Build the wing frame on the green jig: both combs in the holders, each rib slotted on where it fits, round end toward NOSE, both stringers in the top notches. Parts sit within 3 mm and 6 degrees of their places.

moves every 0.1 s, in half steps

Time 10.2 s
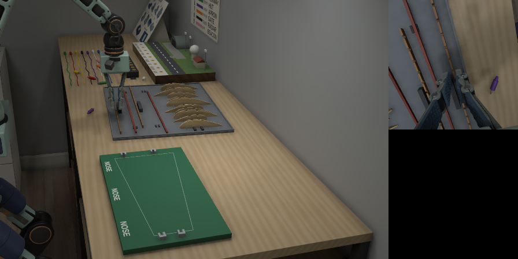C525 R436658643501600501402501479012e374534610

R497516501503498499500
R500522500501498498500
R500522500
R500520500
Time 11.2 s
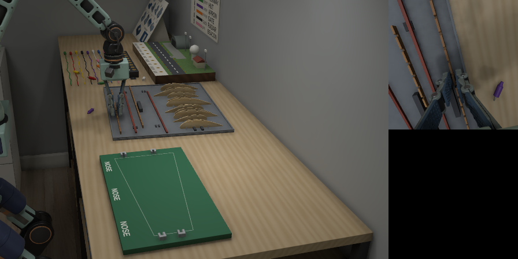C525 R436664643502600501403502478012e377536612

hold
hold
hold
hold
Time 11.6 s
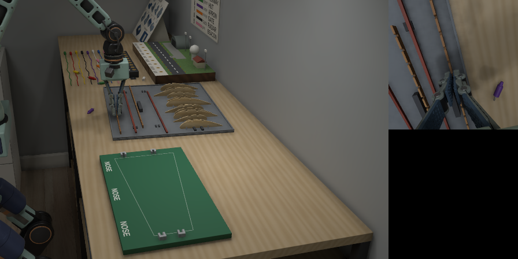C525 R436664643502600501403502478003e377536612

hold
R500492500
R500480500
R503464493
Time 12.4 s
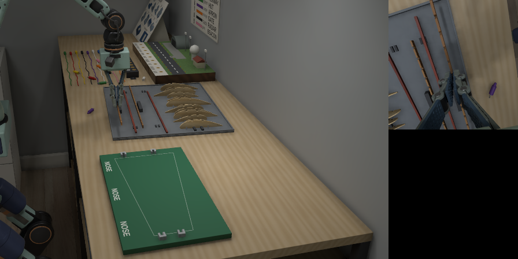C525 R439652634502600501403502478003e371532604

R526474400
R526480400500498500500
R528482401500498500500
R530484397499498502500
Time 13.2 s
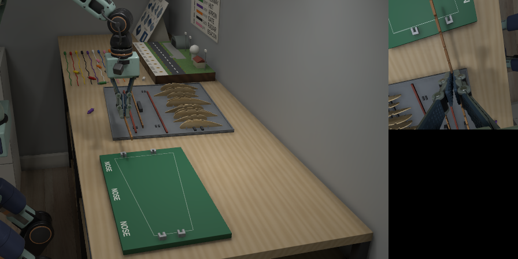C525 R450644593501600503404501474003e374530591

R529492399499498502500
R529494399500498500500
R529498399500496500500
R530500397
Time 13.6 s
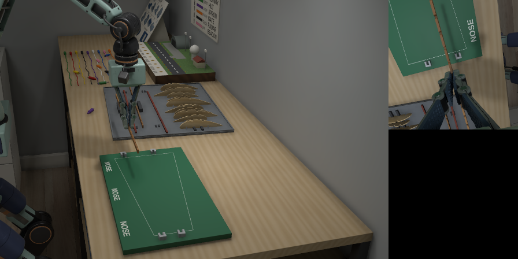C525 R457642568500600503404501472003e381533586

R530502397498498499500
R528504396498498499500
R528504396500498500500
R530508397500496500500
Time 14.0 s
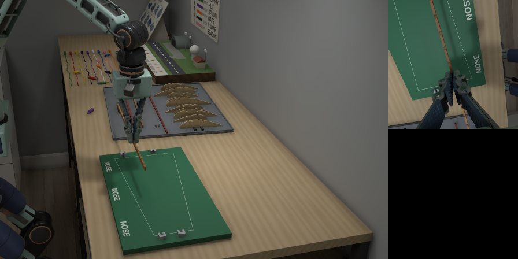C525 R463643545499600503405500470003e391538579

R530510395
R530512397
R529514399501498498500
R526518404
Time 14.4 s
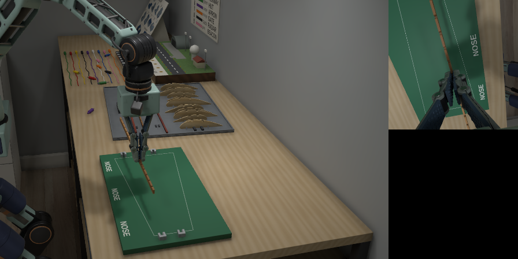C525 R469645523499600504405500468003e402547568

R525524408498498499500
R520532428
R515538448
R511536467
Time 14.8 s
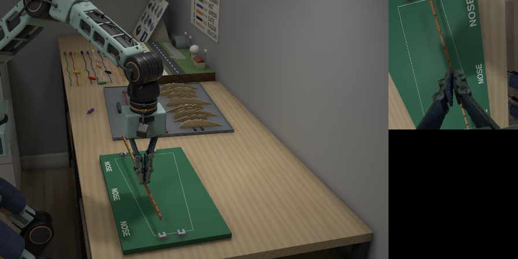C525 R473652506499600504406500467003e409557558

R504528486
R501518498
R500508500
hold
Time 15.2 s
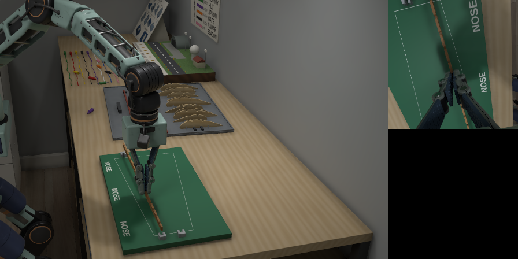C525 R474656505499600503406500467003e410560556

hold
R500506500
R500512500501498498500
R499516502
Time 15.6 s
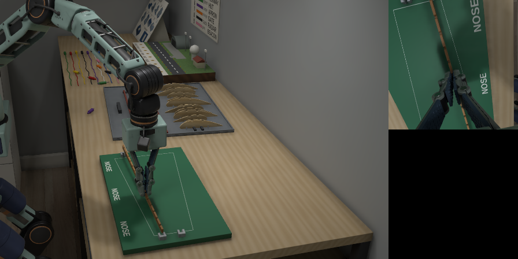C525 R474657505500600503406501466003e410560556

R500514500500500500500
R500512496
R503508495
hold
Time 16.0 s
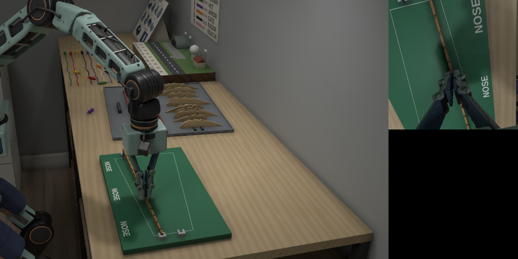C525 R474660504500600503406501466003e411561555

hold
hold
R500500500
R500502500499500497500
R500506500
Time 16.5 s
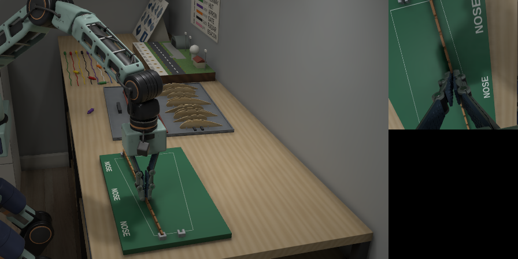C525 R474660504501600503406502467003e411561556

R500506500498500499500
R500510500498500499500
R499508502496500498500
R499504502
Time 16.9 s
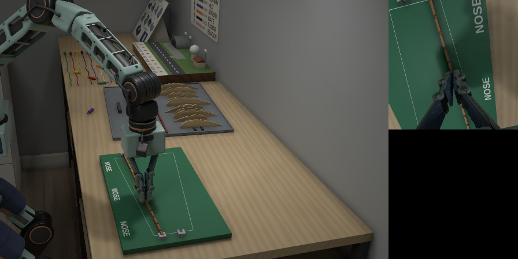C525 R474662504502600501406502467003e411560557

R500502500
hold
hold
R500502500500500500514
R500502500500500500506
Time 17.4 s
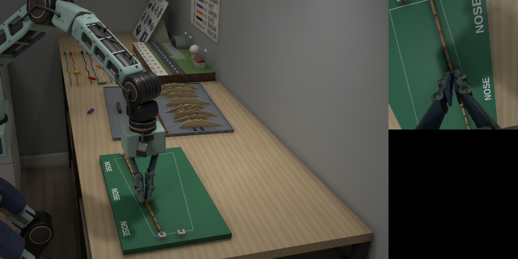C525 R474662504501600501406502467010e411560557

hold
hold
R500492500
R500480500
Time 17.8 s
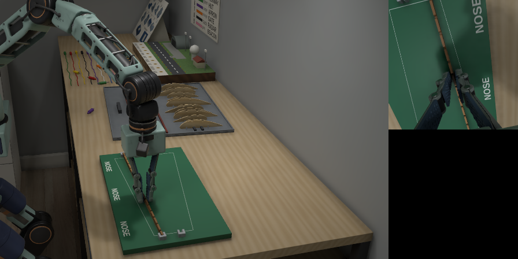C525 R474661504501600501406502467012e411560557

R499466513500496500500
R496458533500490500500
R492460560500482500500
R487470586500472500500
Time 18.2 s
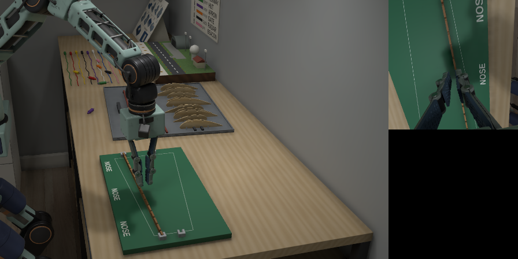C525 R473653513502600501410502457012e407554561

R484482603499464502500
R483488604497458501500
R484494607500452500500
R483494609500448500500
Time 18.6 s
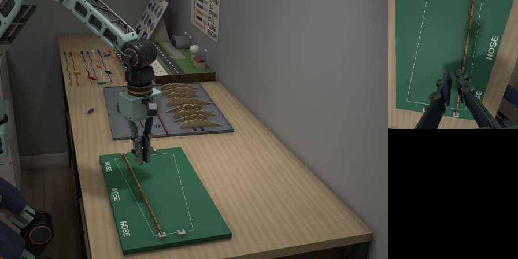C525 R469651536502600501429502430012e399544572

R483494609499446502500
R484494607499444502500
R483496609501440503500
R482496606501438503500
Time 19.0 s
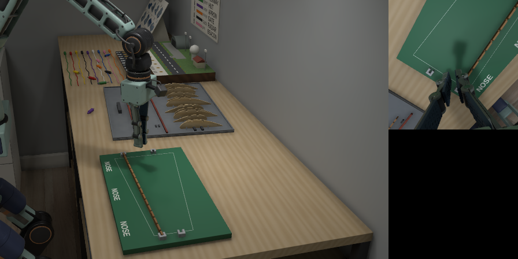C525 R466650560501600500465500406012e391538579

R483498609502436501500
R483498609500434500500
R485496605500434500500
R484498603499434502500
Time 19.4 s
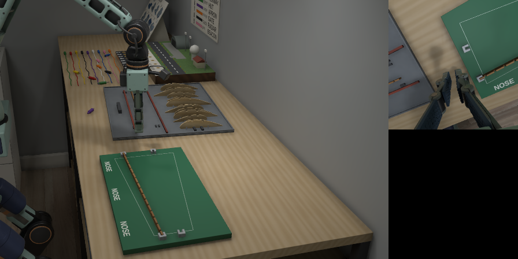C525 R462649583501600500514500401012e386535584

R482498606501434503500
R483500604502434501500
R483500604502434501500
R484500607500436500500
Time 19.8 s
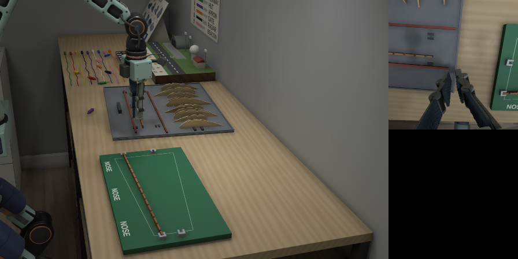C525 R459649606500600500560500420012e385534589

R486500608500434500500
R485500605502436501500
R484502607502438501500
R484502607500442500500
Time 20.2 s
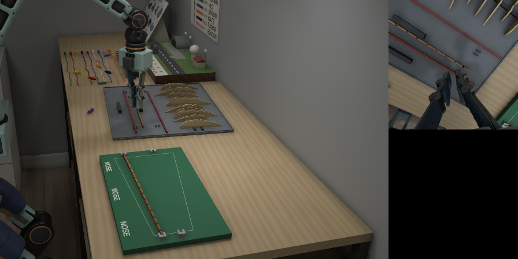C525 R455649629500600499590500457012e386536595

R483502609500444500500
R483504604502446501500
R483504609502448501500
R485504605500454500500
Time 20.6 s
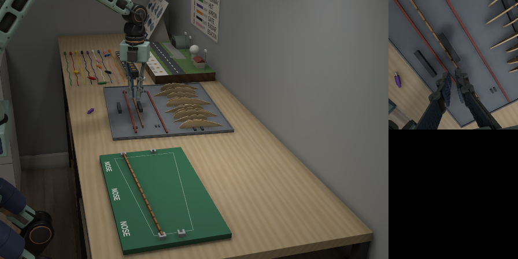C525 R452650653500600499600500495012e391540602

R483508604502458501500
R484514596502466501500
R488520578503474499500
R491528558501482498500
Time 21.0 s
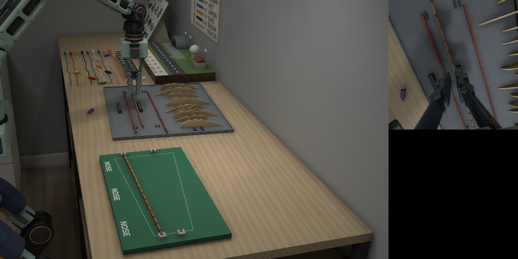C525 R449653672500600499598501519012e395547612

R494532537501490498500
R498530519502496501500
R500518504
R500508500
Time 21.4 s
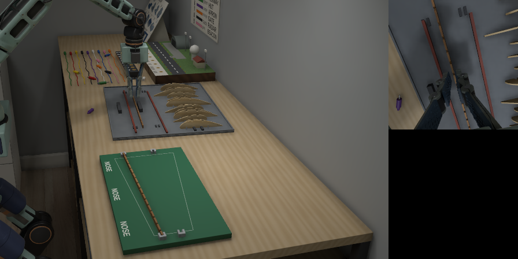C525 R449659676499600499597501522012e398551615

hold
hold
hold
R502506501
R501512503
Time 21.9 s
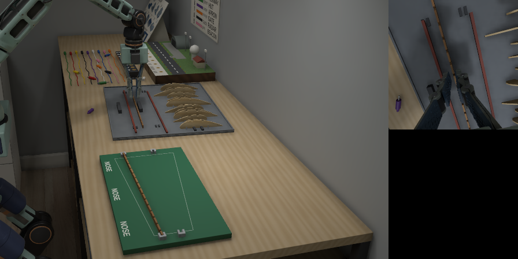C525 R449660676499600500597501522012e398551615

R501518503499500497500
R500520500
R498516499500500500500
R501512498
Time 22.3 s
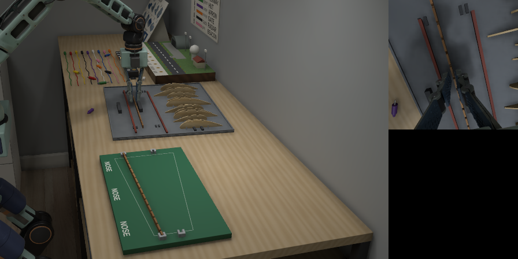C525 R448663676500600499597500522012e399552616

R500506500
hold
hold
R500500500
R500500500500500500488
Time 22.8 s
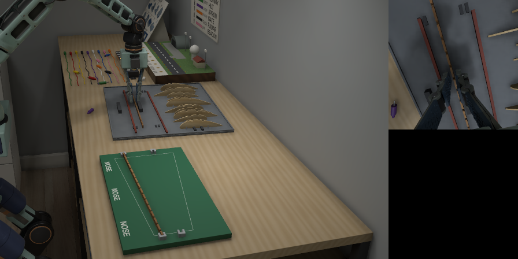C525 R448664676500600499597500522012e399552617

hold
hold
hold
hold
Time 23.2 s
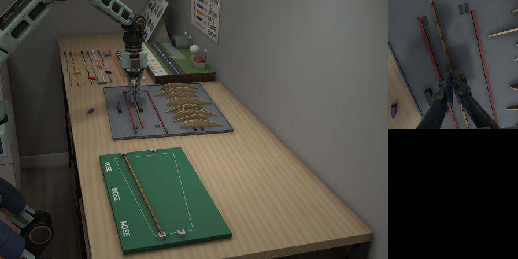C525 R448664676500600499597500522003e399552617

hold
R500498500
R500488500
R501474498
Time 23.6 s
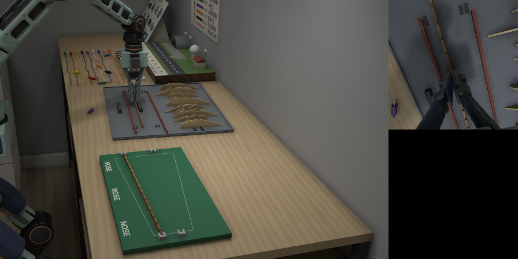C525 R448663676500600500597500522003e399552616

R504458486
R507448470
R515450443
R519460421
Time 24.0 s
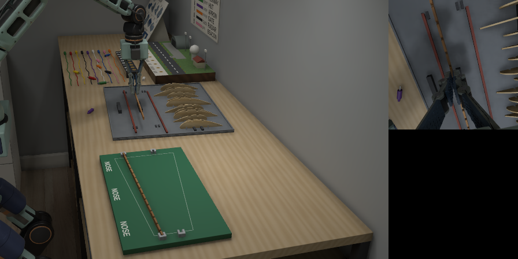C525 R450653669500600500597500522003e396547611

R524468405
R524474399
R524480401
R526482400
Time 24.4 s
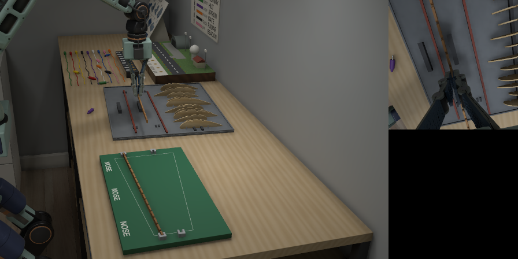C525 R455647648500600500597500522003e392540599

R525484397
R525484397497500501500
R526486400
R528488396
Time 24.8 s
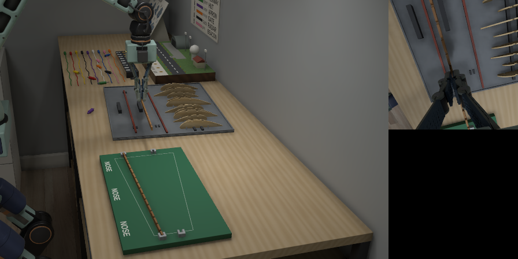C525 R461643626500600499597500522003e389537590

R526492395498500499500
R524492399
R524494399
R525496397
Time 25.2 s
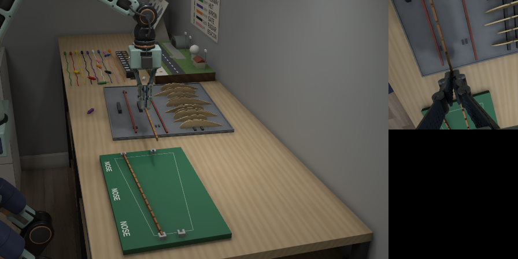C525 R466642604500600499597500523003e388536582

R526498395498500499500
R525500397
R524504399
R526506395
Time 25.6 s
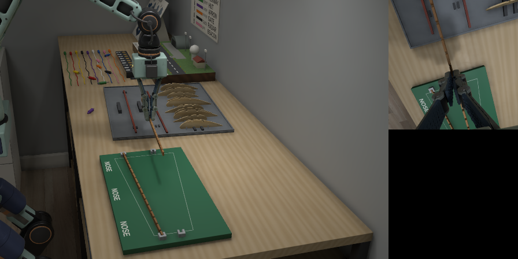C525 R471642581500600498597500523003e390538575

R527508398
R526508400498500499500
R525510397
R525512397
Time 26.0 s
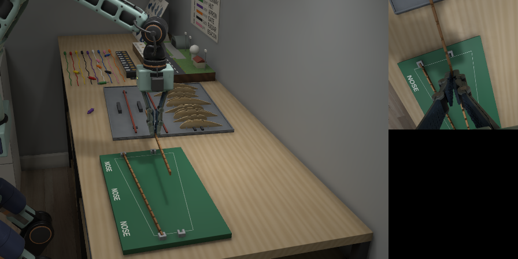C525 R476643561500600498597500523003e395542567

R525516397
R525518402
R524524405
R520530417
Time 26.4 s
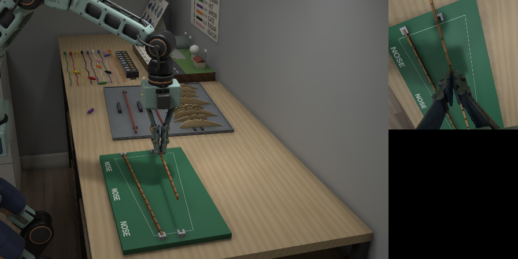C525 R482647537500600498597501523003e401549558

R515536439
R511536461
R506532478
R502524492
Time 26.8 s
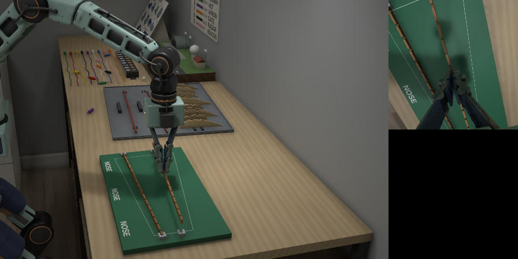C525 R484655527500600498597500523003e405555552

R500512500498500499500
R500504500
R500500500
hold
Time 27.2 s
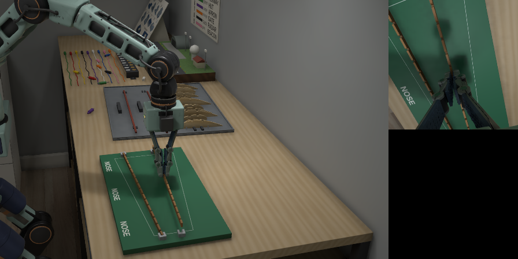C525 R484657527501600497597500523003e405556553

hold
R500504500
R500508500499500502500
R499510502
R501512503
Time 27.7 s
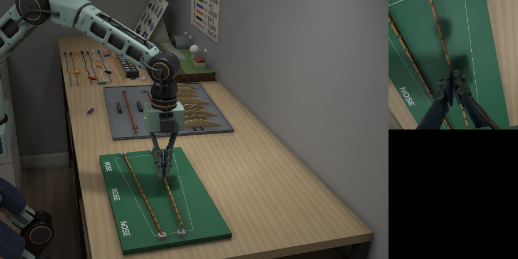C525 R484658527500600497597501523003e406556553

R500510504
R498506504
R498502504
hold
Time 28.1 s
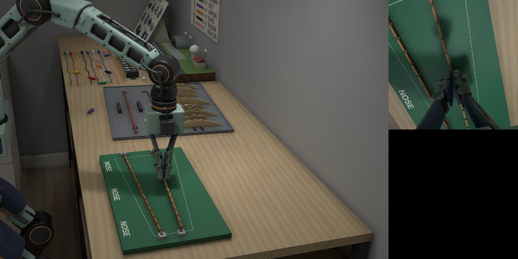C525 R484660528500600497597501523003e406556553

hold
R499502502499500502500
R500504500
R502508501501500503500
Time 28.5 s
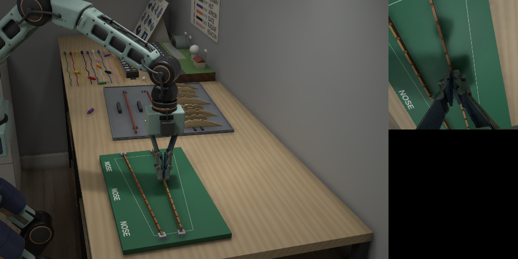C525 R484660528499600497597502522003e407557553

R500508500502500501500
R500508500502500501500
R500508500502500501500
R500506500
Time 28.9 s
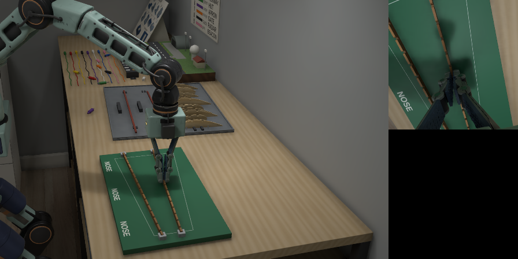C525 R484662528498600499597502523003e407559552

hold
hold
R500502500500500500514
R500502500500500500505
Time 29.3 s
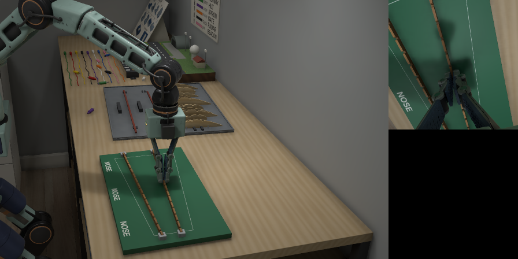C525 R484662528498600499597502523007e407559551

hold
hold
R500492500
R500480500
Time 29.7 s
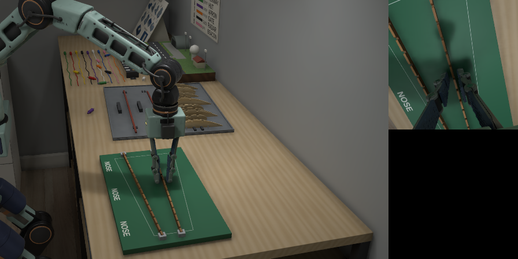C525 R484661528498600499597502523020e407559552

R504466511501502498500
R507454528501508498500
R512452552501516498500
R518456576501526494500
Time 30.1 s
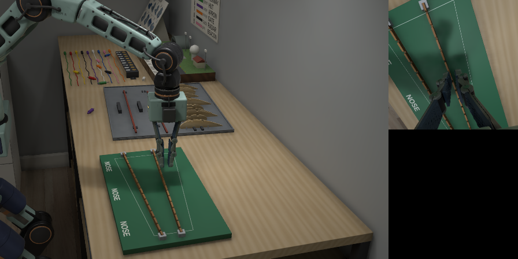C525 R486652536500600500599500514011e405555555

R521466593502536492500
R523474599504544491500
R525480604507550490500
R525482599507552490500
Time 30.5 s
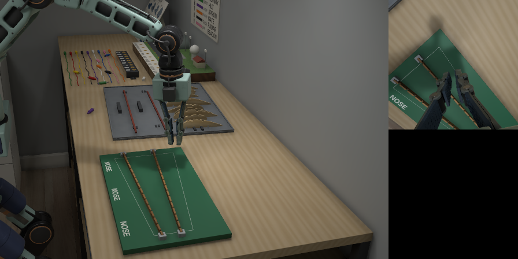C525 R491646557508600501598493480011e403549566

R522484600509556489500
R524486606512560488500
R524490601512560488500
R525494604514560489500
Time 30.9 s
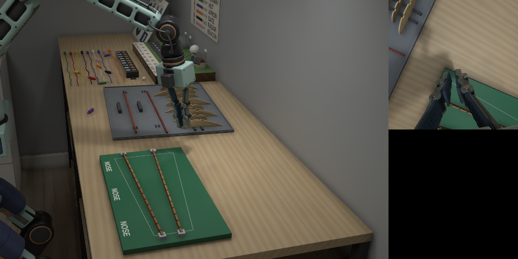C525 R497643580518598504579488440011e402546577

R524498601516558490500
R525500604518556490500
R525504604517552492500
R525508604517550492500
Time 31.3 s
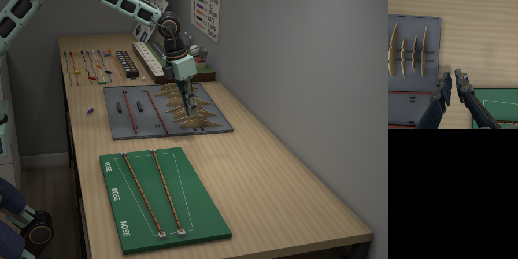C525 R502644602526596506547493412011e402546588

R522516600515544491500
R521522589512534492500
R518528572511524496500
R512536552507516499500
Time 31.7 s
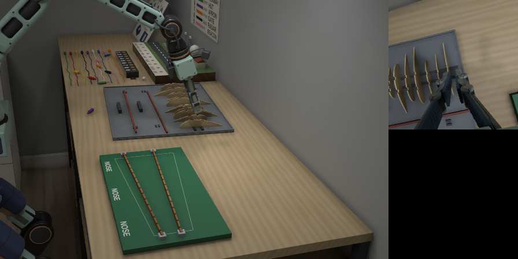C525 R506649620532595508525499403011e404549598

R506534529503508497500
R504528515
R501518503
hold
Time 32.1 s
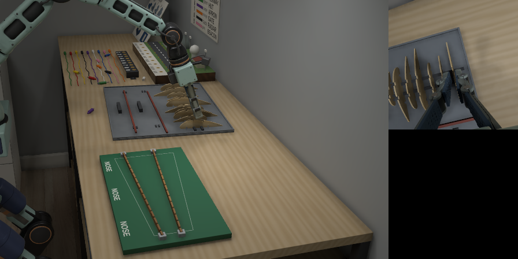C525 R507655623533594508523500403011e406552601

hold
R500500500500502500500
hold
hold
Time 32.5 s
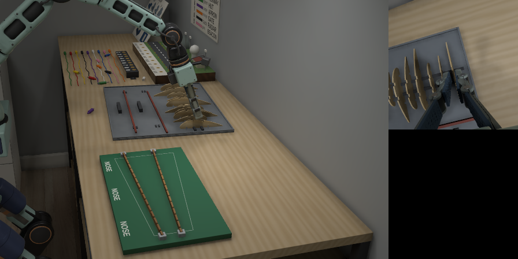C525 R507655623533594507522500402011e406552601

R500506500502500501500
R499514502
R500522500
R497524501
